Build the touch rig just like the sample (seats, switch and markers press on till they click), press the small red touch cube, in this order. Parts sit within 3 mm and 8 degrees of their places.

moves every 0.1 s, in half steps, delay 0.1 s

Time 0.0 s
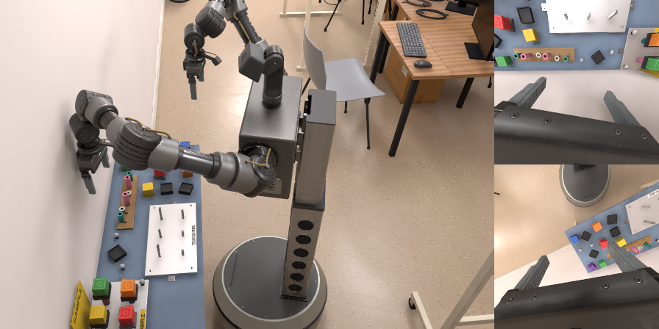C545 R457754608500600500486500401110e480684668 L385772506500600500486500401110e432700467

hold
R500496500 L500496500
R500490500e500490500 L500490500e500490500
R500480500e500478500 L500480500e500478500
R502468499e498468501 L502468499e499468498
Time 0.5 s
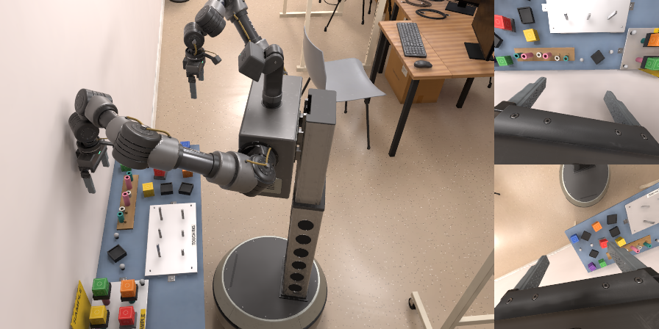C545 R456753608500600500486500401110e480683668 L384771506500600500486500401110e432700467

R502458499e500460500 L502458499e500460500
R500450500e502454499 L500450500e501454502
R500446500e504452498 L500446500e502450504
R500448500e504452498 L501448502e501452502
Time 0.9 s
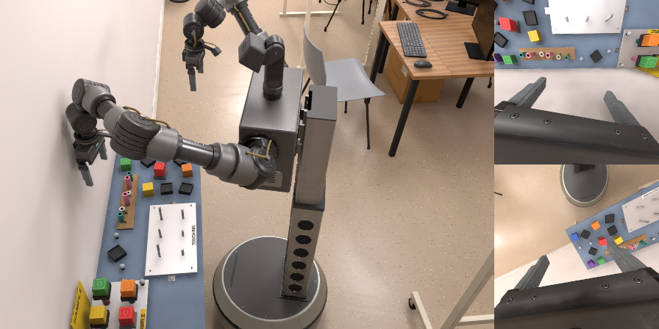C545 R457743608500600500486500401110e480675668 L385762506500600500486500401110e432692468

R500454500e502454499 L500454500e500456500
R500458500e500458500 L500458500e500458500
R500462500e498460501 L500460500e500460500
R500458500e500458500 L500458500e500458500
